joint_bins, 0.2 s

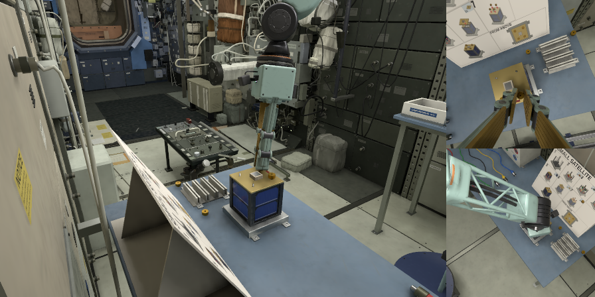R joints 25 42 97 21 35 -15, 829 -302 975, 20 13 -97, -42 -88 -20, 17. Torso joints 152. Camera 1262 250 1327, -45 -79 -42, -87 50 -1

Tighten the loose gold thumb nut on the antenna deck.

128 128 127 127 129 192 18 128
